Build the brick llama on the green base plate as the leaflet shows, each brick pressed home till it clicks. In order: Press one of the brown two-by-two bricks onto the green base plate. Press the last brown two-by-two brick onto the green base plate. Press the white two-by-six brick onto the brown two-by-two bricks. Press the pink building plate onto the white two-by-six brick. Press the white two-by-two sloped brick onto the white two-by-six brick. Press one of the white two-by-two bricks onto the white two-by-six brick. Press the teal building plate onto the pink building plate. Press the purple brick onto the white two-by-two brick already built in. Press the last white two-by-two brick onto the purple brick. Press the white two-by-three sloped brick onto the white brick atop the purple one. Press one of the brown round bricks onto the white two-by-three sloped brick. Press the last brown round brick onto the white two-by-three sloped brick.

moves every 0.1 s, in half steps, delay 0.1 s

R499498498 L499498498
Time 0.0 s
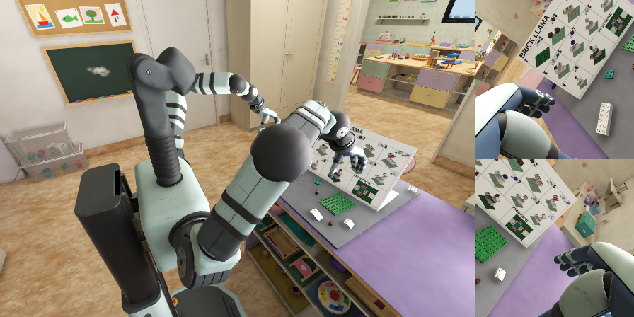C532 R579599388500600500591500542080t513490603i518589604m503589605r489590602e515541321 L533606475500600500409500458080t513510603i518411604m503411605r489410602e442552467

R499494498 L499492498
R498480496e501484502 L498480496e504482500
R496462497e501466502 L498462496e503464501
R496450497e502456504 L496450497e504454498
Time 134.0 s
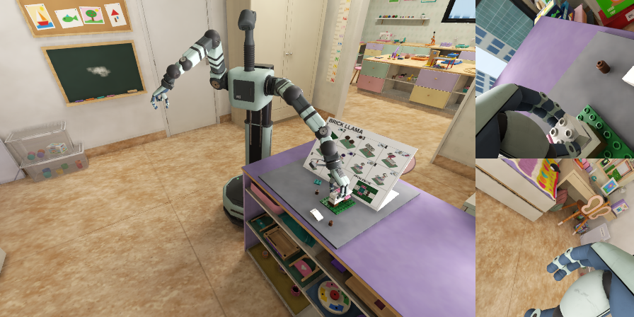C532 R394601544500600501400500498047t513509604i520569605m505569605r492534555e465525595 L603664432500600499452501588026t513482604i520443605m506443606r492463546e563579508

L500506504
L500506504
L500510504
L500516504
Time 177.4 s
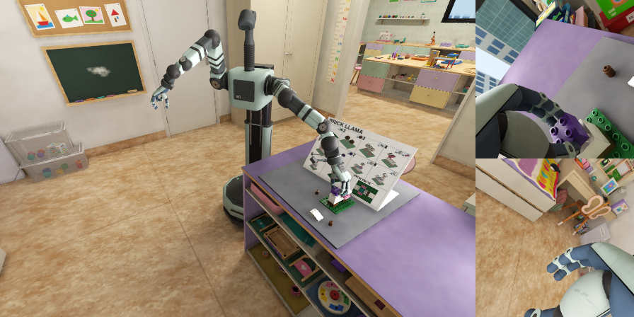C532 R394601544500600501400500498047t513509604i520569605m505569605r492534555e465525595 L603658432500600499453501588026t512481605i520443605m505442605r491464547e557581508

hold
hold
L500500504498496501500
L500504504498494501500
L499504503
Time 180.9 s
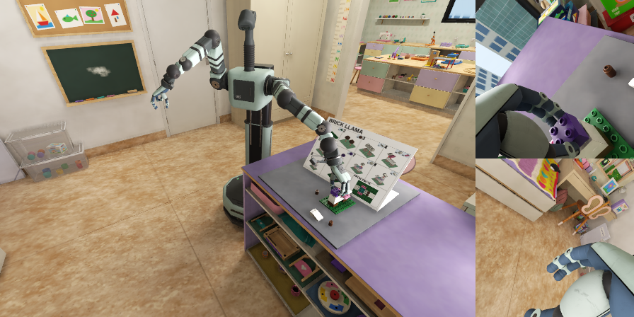C532 R394601544500600501400500498047t513509604i520569605m505569605r492534555e465525595 L603660432499600498450501587026t512481604i520443605m505442605r491464547e556583508

L499510503
L499514503
L499518503
L499522503
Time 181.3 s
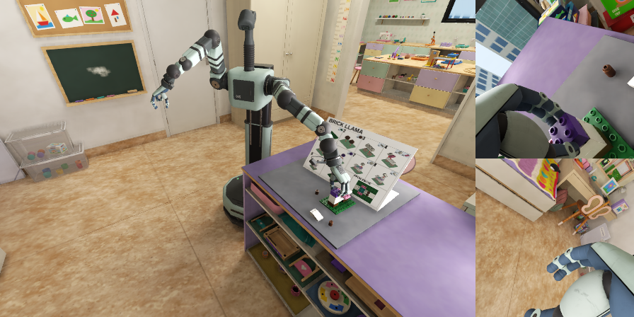C532 R394601545500600500400500498047t513509604i520569605m505569605r492534555e465525595 L603660432500600497450502587026t512481604i520443605m505442605r491464547e557584508

L499522503
L500520504
L500514504
L500508504
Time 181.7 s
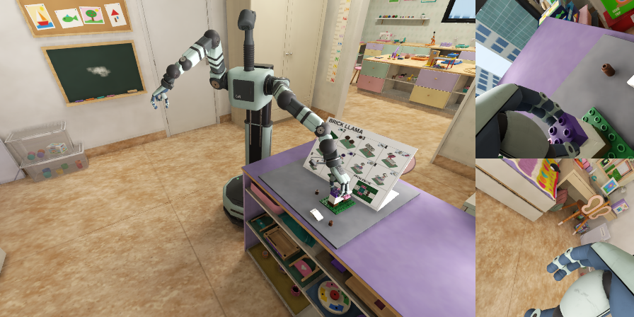C532 R393601545500600500400500498047t513509604i520569605m505569605r492534555e465525595 L603661432500600497450503587025t512481604i520443605m505443605r491464547e557585508

L500504504
L500498504
hold
hold
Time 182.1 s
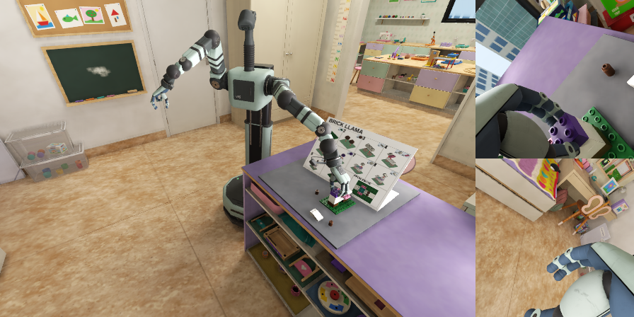C532 R394601544500600501400500498047t513509604i520569605m505569605r492534555e465525595 L603661432499600498450501587026t512481604i520443605m505442605r491464547e556583508

hold
L500498504t501487497i499507498m500506498
L500496504t500501500i500501500m500501500
L499494503i500499500m500499500
L499494503
L499490503t500499500i500499500m500499500
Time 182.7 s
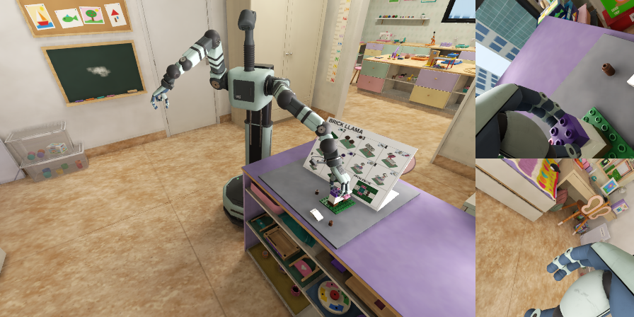C532 R394601544500600501400500498047t513509604i520569605m505569605r492534555e465525595 L603661432499600498450501587029t512484604i520442606m505442605r491464547e556583508

L499486503t500500499i500499500m500499500
L499478503t500504500i500495500m500495500
L499468503t500507500i500492500m500492500r500501504
L499452507t500508500i500491500m500491500r501502505
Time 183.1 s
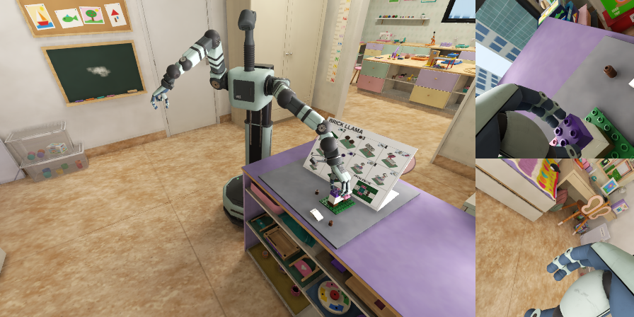C532 R394601544500600501400500498047t513509604i520569605m505569605r492534555e465525595 L603658432499600498450501587032t512484604i520439606m505439605r491464547e556581508

L498438510r501502506
L505422515t500502500r500501504
L511410519r500500503
L519400526e501446515
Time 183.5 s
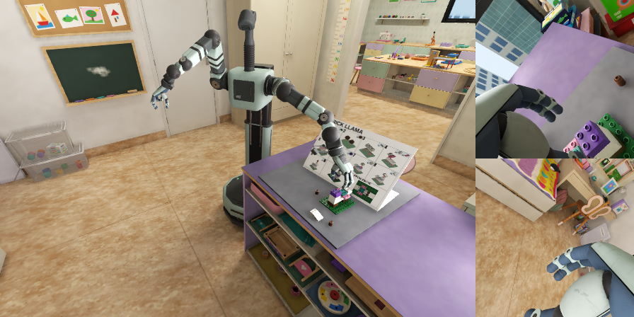C532 R394601544500600501400500498047t513509604i520569605m505569605r492534555e465525595 L604646434499600498450502587048t512492604i520431606m505430605r492466554e555573509

L526398534502502499500
L531402545502504499500
L535406554500506500500
L541410560500506500500
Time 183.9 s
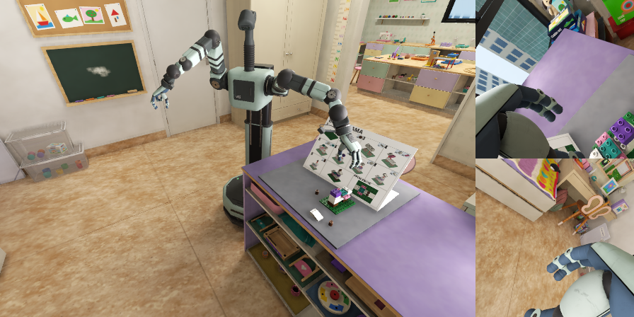C532 R394601544500600501400500498047t513509604i520569605m505569605r492534555e465525595 L609625440500600498451501587048t512491604i520431606m505430605r492466555e555559514

L545416565500508500500
L549424567501512502500
L550430571503514501500e540460527
L554436574502514499500
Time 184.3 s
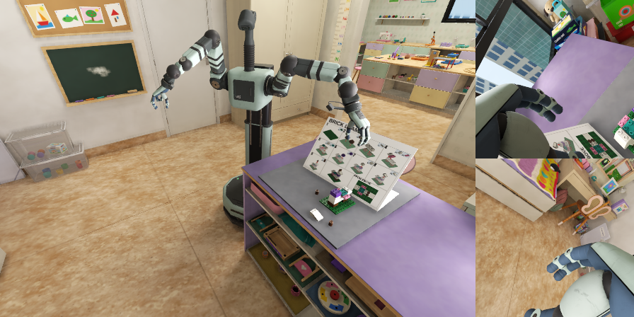C532 R394601544500600501400500498047t513509604i520569605m505569605r492534555e465525595 L619607453499600498457501590048t512491604i520431606m505430605r492466555e561547520

L554444574500516500500
L558450578500518500500
L564456580500518500500
L569468582500516500500
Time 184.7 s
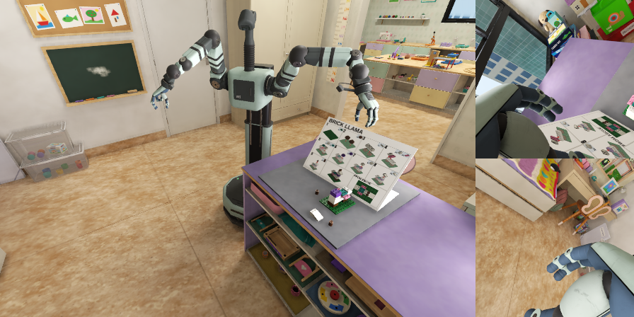C532 R394601544500600501400500498047t513509604i520569605m505569605r492534555e465525595 L631594469500600499468501595048t512491604i520431606m505430605r492466555e571539528

L574482582502512499500
L574504577502508499500e573494544
L570524570500506500500e569506537
L562550563
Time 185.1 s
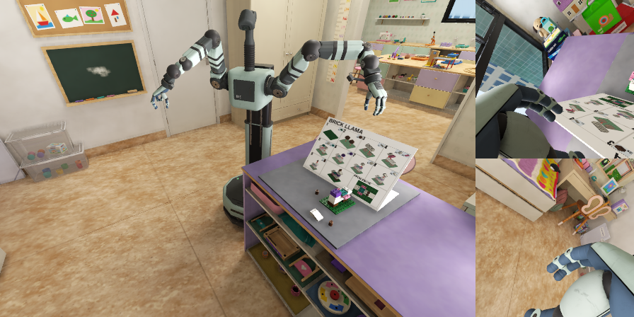C532 R394601544500600501400500498047t513509604i520569605m505569605r492534555e465526595 L647591486500600499478501597048t512491604i520431606m505430605r492466555e587535538

L551572555
L536588547502496499500
L524594540
L515602535500496500500
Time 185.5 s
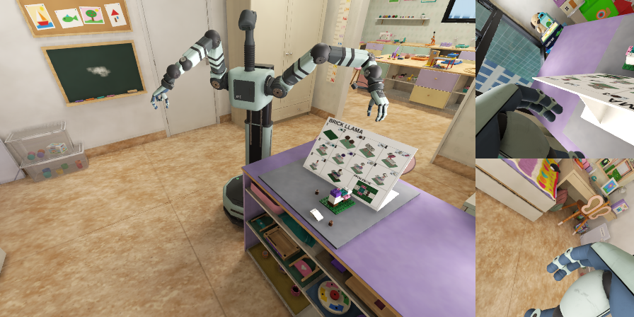C532 R394601544500600501400500498047t513509604i520569605m505569605r492534555e465526595 L659606497500600499478501598048t512491604i520431606m505430605r492466555e598540540

L509606531500494500500e526550472
L506606526
L505606520500496500500
L502606513500496500500
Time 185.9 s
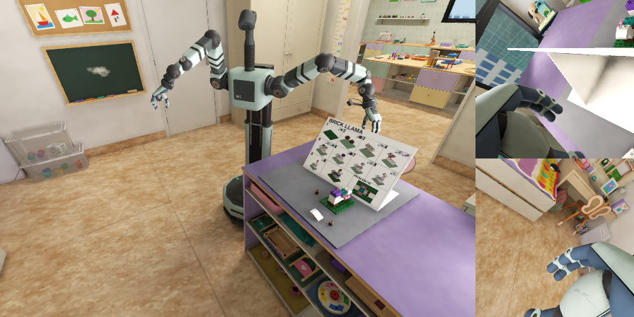C532 R394601544500600501400500498047t513509604i520569605m505569605r492534555e465526595 L661628504500600500475500597048t512491604i520431606m505430605r492466555e603550535

L499604512
L496598511
L498590510500498500500
L499576507
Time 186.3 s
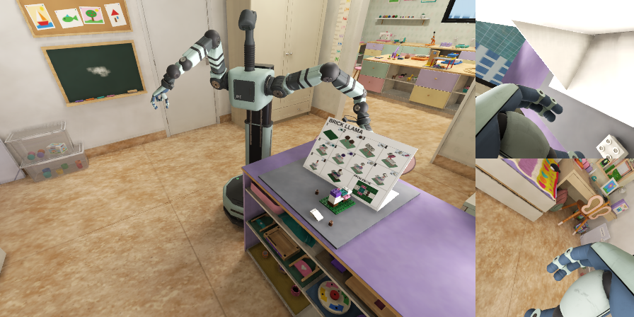C532 R394601544500600501400500498047t513509604i520569605m505569605r492534555e465526595 L661654506499600500473500596048t512491604i520431606m505430605r492466555e612563534

L498562505
L499542503
L501528502
L499514503
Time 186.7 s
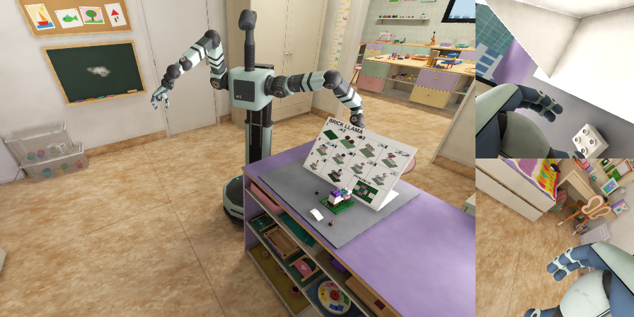C532 R394601544500600501400500498047t513509604i520569605m505569605r492534555e465526595 L661666506499600500473500596048t512491604i520431606m505430605r492466555e615569535

hold
hold
hold
L500504504
L501510506
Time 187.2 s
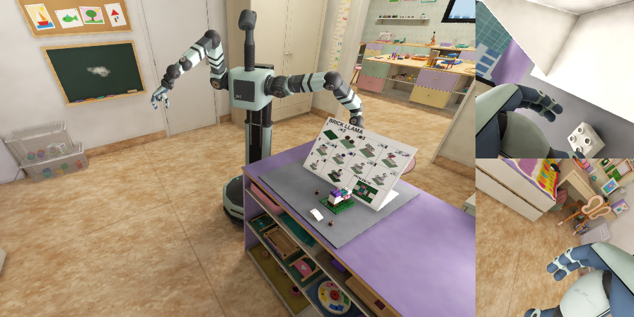C532 R394601544500600501400500498047t513509604i520569605m505569605r492534555e465526594 L661668506499600500473500596048t512491604i520431606m505430605r492466555e616570535

L501514506
L500514504
L499518503
L497520504
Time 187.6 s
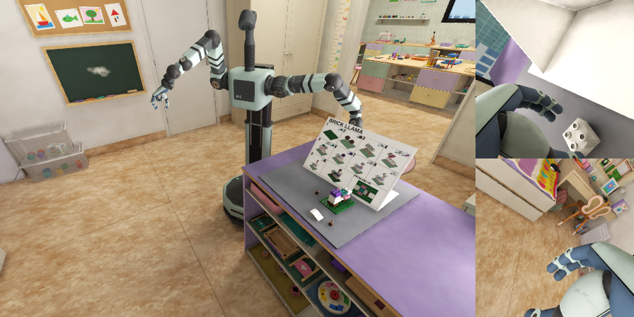C532 R394601544500600501400500498047t513509604i520569605m505569605r492534555e465526595 L662671507499600500473500596048t512491604i520431606m505430605r492466555e617572536

L500520504
L501516502
L499510503
L499504503
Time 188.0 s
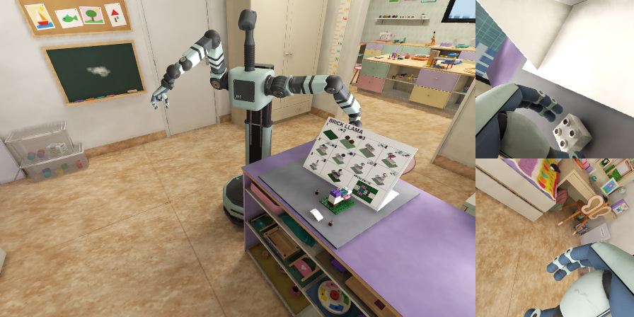C532 R394601544500600501400500498047t513509604i520569605m505569605r492534555e465526594 L662676507499600500473500596048t512491604i520431606m505430605r492466555e619575537

hold
hold
Lt501498500i500501500m500502500
Lt501494500i500504500m500505500
Lm500505500
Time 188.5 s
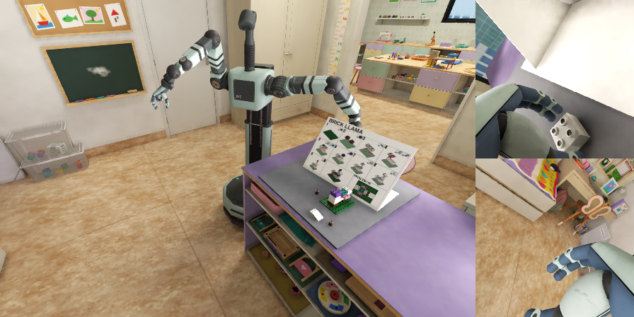C532 R394601544500600501400500498047t513509604i520569605m505569605r492534555e465526594 L662676507499600500473500596047t512491604i520431606m505431605r492466555e619576537

Lt500495500i500505500m500505500
Lt500496500i500505500m500505500
Lt500496500i500506500m500505500
Li500506500m500505500
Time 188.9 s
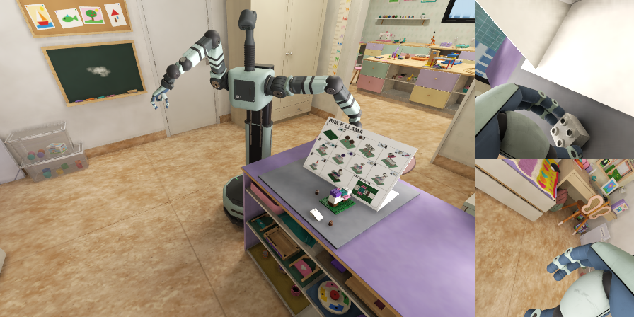C532 R394601544500600501400500498047t513509604i520569605m505569605r492534555e465526595 L662676507499600500473500596034t513484604i520437606m505438605r492466555e619576537

Lt500496500i500506500m500505500
Lt500501500i500506500m500505500
Lt500496499i500503499m500502499
Lt501485497i499507498m500505498r500500499
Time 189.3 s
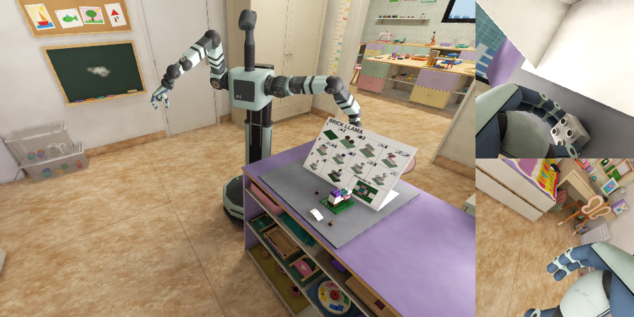C532 R394601544500600501400500498047t513509604i520569605m505569605r492534555e465526595 L662676507499600500473500596029t513484605i520442606m505442606r492466555e619576537

Lt502475493i499510497m500509496r500500497
L499496503t502474492i498512496m500511496
L497486504t502474492i498514496m499512495
L497470504r500500498
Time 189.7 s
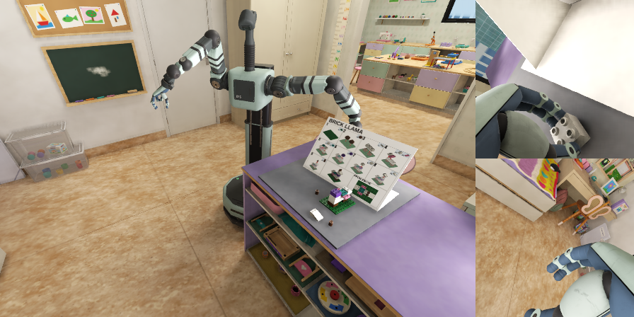C532 R394601544500600501400500498047t513509604i520569605m505569605r492534555e465526594 L662676507499600500473500596026t513481604i520443605m506443605r492466552e618575536

L501454502r500500498
L504442500500502500500t503474492r500500498
L509424496500504500500
L512410492500506500500r500500498
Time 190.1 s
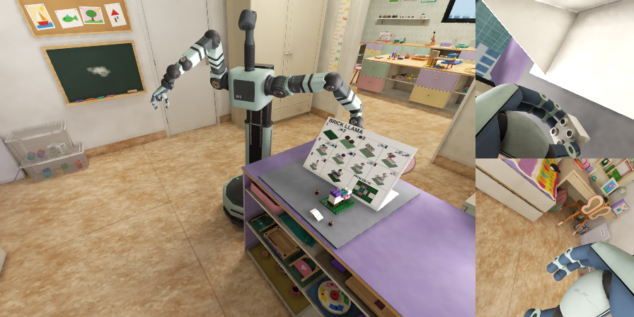C532 R394601544500600501400500498047t513509604i520569605m505569605r492534555e465526594 L662667507500600500473500596026t512482604i520443606m504443605r492466550e616571535

L515400486500508500500
L521396483500508500500e489460510
L520394477500510500500r500499499e496466515
L518398473498510501500
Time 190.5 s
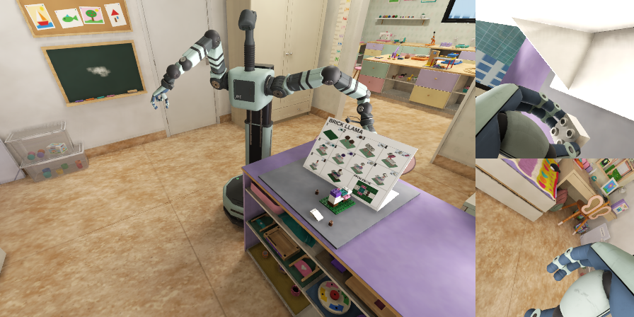C532 R394601544500600501400500498047t513509604i520569605m505569605r492534555e465526595 L666647504500600500478500598026t512482604i520443606m504443605r492466549e612562534

L511398468500510500500
L499398462500508500500
L487400460r500499499
L475404459498502501500
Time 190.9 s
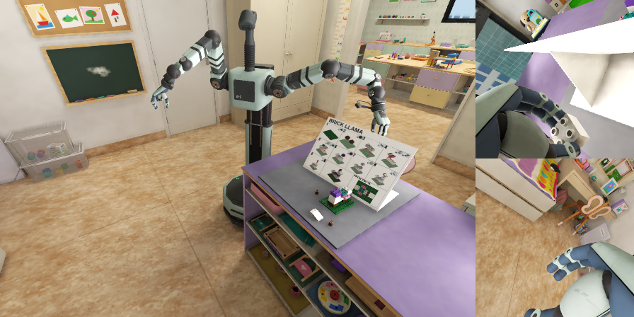C532 R394601544500600501400500498047t513509604i520569605m505569605r492534555e465526595 L668625496500600501485499599026t512482604i520443606m504443605r492465548e611555538

L458408456
L446418453500498500500
L435434449500496500500
L430452448
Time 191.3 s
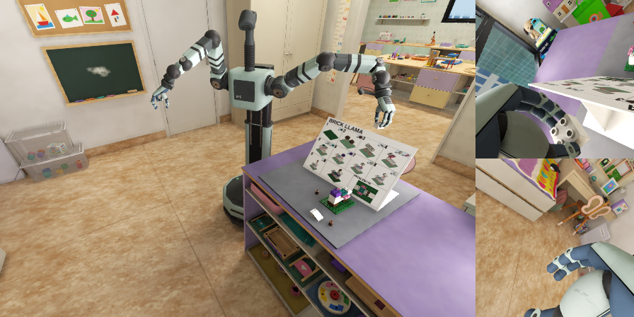C532 R394601544500600501400500498047t513509604i520569605m505569605r492534555e465526595 L660606486500600500485500599026t512482604i520443606m504443605r492464547e603547538

L434472452
L442488459
L456504470500502500500
L470512479
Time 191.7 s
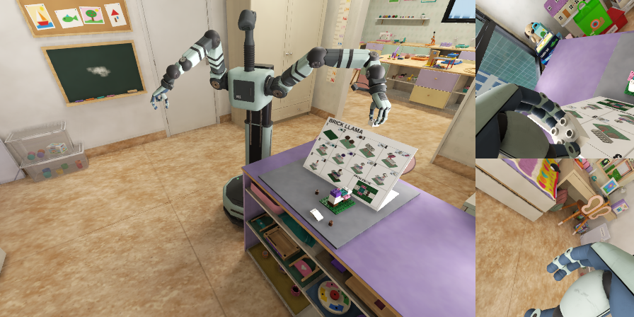C532 R394601544500600501400500498047t513509604i520569605m505569605r492534555e465526595 L645599474500600500485500599026t512482604i520443606m504443605r492464547e589542531

L484508490
hold
hold
hold
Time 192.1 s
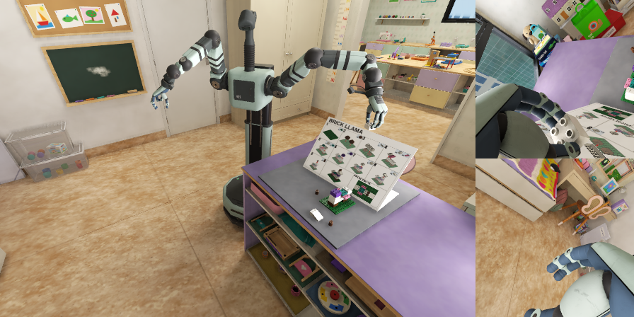C532 R394601544500600501400500498047t513509604i520569605m505569605r492534555e465526595 L642601472500600500485500599026t512482604i520443606m504443605r492464547e588543530

hold
hold
B503497502
B509490505
L495498503 B515483509
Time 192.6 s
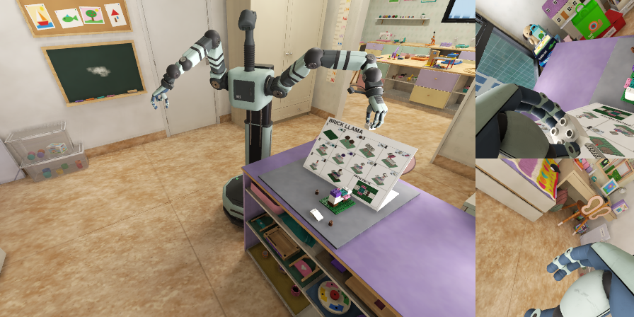C532 R394601543500600501400500498047t513509604i520569605m505569605r492534555e465526594 L642601472499600500485500599026t512482604i520443606m504443605r492464547e587543530

L489496501 B521476513
B526470516
B531464519
B536460522
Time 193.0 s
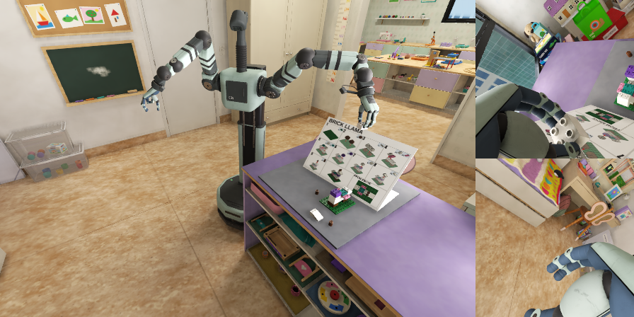C532 R382601535500600501400500494047t513509604i520569605m505569605r492534555e453526589 L633601473500600500481500598026t512482604i520443606m504443605r492464547e577543529

B540456525
B543453527
Lm500511496 B545450528
B546449528
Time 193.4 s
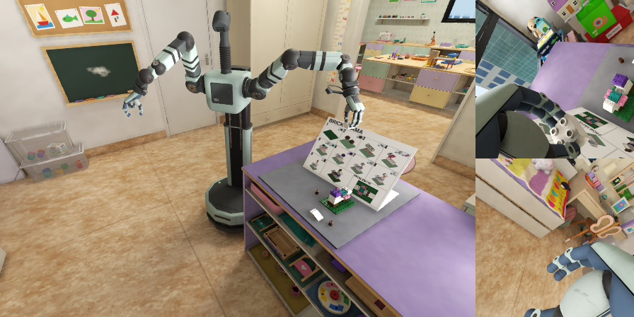C532 R361601515500600501401500485047t513509604i520569605m505569605r492534555e425526575 L617601476499600500472500596026t512482604i520443606m504443605r492464547e555543527

B547448528
B547448529
B545450528
B543453526
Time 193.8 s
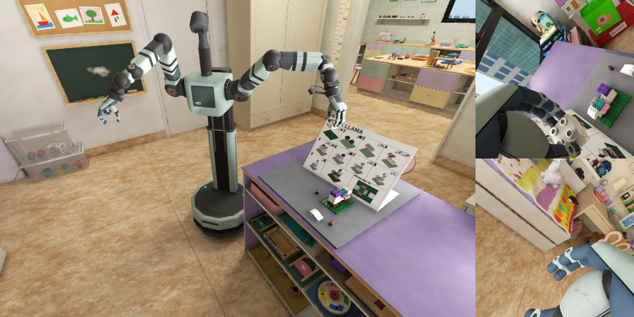C532 R344601497500600501402500478047t513509604i520569605m505569605r492534555e406526563 L601601478500600500465500594026t512482604i520443606m505443605r492464547e539543524

B540456524
B536460522
B532464520
B526470517
